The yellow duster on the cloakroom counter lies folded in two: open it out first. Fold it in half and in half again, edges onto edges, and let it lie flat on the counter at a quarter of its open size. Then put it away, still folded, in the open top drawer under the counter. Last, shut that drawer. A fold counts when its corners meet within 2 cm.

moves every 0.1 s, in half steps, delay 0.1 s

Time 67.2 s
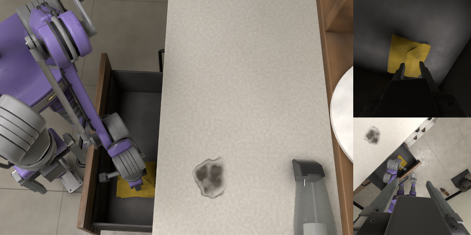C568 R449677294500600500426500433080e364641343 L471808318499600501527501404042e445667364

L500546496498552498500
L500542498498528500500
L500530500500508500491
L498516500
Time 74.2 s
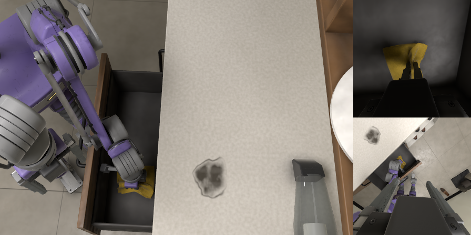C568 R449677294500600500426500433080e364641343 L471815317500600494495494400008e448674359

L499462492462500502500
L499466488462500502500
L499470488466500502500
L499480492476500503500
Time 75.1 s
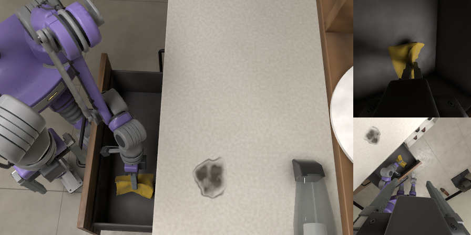C568 R449677294500600500426500433080e364641343 L471806314499592461496461408008e449666368

hold
L500512504
L501524508504500500500
L501530512510500501500
L501530512516500500500
L501528514528500499500
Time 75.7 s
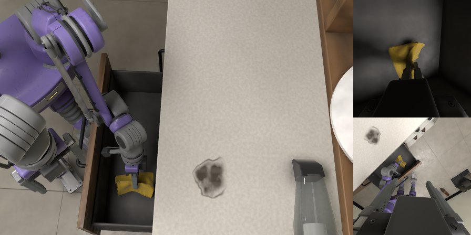C568 R449677294500600500426500433080e364641343 L471810316499593464496464407008e451669366

R500500500 L501526512538500498500
L499524510542500497500
L499518508540500498508
L500510504526500499500
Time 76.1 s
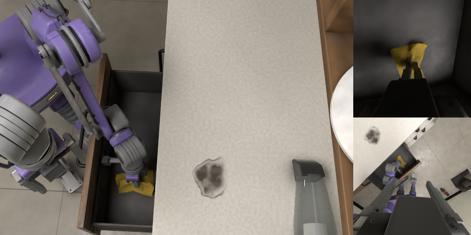C568 R449677294500600500426500433080e364641343 L471815319500599488496488401008e449673361

hold
hold
L500504500500500500514
L500504500
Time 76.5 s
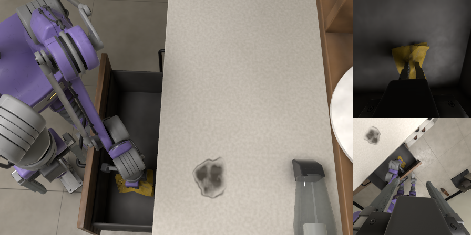C568 R449677294500600500426500433080e364641343 L471816319500600500496500400016e448674359

hold
hold
L500502500500500500513
hold
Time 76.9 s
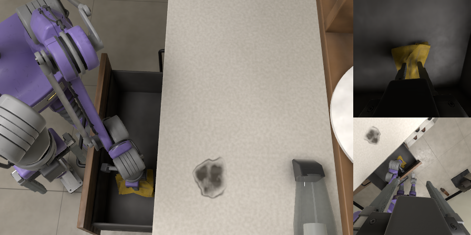C568 R449677294500600500426500433080e364641343 L471816319500600500496500400036e448674359

hold
L500504498
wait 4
L500498498
L500476500
L500452500
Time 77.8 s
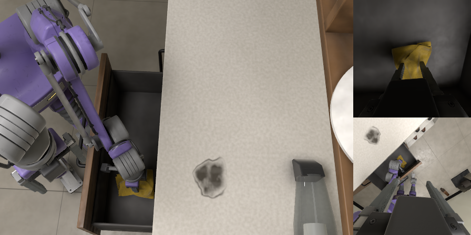C568 R449677294500600500426500433080e364641343 L471816319500600500496500400042e448674359

L500436500
L500434500
L500438500
L500446500
